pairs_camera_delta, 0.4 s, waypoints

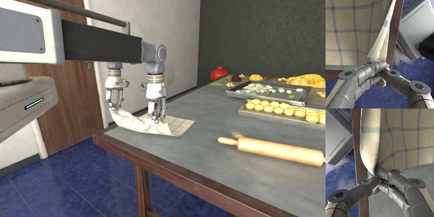R -19 41 666, 4 93 36, 54 -32 78, 0, tips 0 -8 145, 12 4 147, -12 4 147. L -229 -5 809, -5 98 20, -53 15 -83, 0, tips 0 7 145, 12 3 145, -12 -5 147. Camera 404, -3 -94 -34

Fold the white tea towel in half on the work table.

R: position x=-9 y=-85 z=-47 rotation rx=-0.4 ry=+7.6 rz=+3.1 thumb thumb_x=+0 thumb_y=+10 thumb_z=-4 index index_x=+0 index_y=-6 index_z=-3 middle middle_x=+0 middle_y=-8 middle_z=-3 | L: position x=+5 y=-92 z=-27 rotation rx=-0.3 ry=+8.2 rz=+1.7 thumb thumb_x=+0 thumb_y=-7 thumb_z=-3 index index_x=+0 index_y=+4 index_z=-1 middle middle_x=+0 middle_y=+8 middle_z=-4
